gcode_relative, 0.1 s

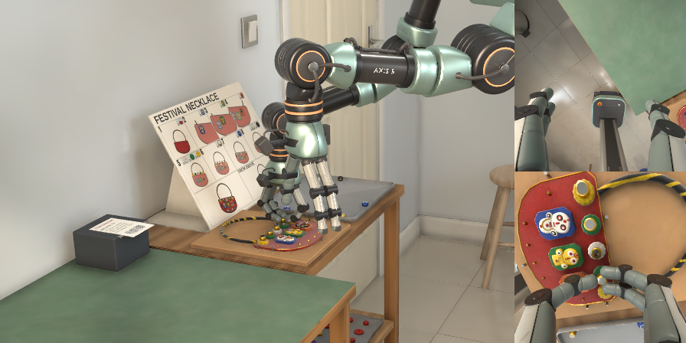R 425 -354 30, 0 0 -100, 50 -86 0, 4, tips 0 -12 130, 12 8 131, -12 9 131. L 614 135 243, 0 0 -100, 0 -100 0, 126, tips 0 75 145, 12 -74 147, -12 -74 147. Base. Camera 1195 1283 699, -38 -88 -29, -91 41 -4

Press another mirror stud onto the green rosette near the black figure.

T1 G91 G1 X0.0 Y-0.1 Z-1.9 A0.0 B0.0 C0.0 S0.0
